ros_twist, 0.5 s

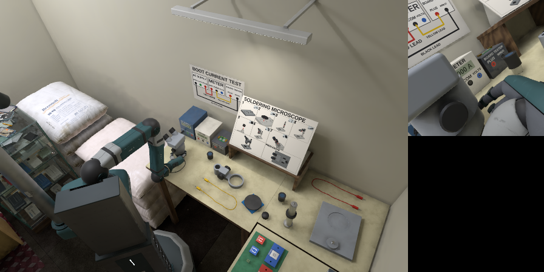R 402 -380 860, 94 -24 -26, -24 -97 0, 42, tips 15 9 125, 15 88 126, 6 45 62. Base. Camera -743 -348 2156, 68 -13 -72, -27 -96 -9

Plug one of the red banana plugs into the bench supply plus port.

twist: {linear: {x: 0.014, y: 0.022, z: -0.002}, angular: {x: 0.00, y: 0.00, z: 0.04}}
gripper: {position: 0.027}
thumb: {thumb_x: 0.000, thumb_y: 0.000, thumb_z: 0.000}
index: {index_x: 0.001, index_y: -0.004, index_z: -0.001}
middle: {middle_x: 0.000, middle_y: 0.000, middle_z: 0.000}
cmd_vel: {linear: {x: 0.000, y: 0.000}, angular: {z: 0.000}}
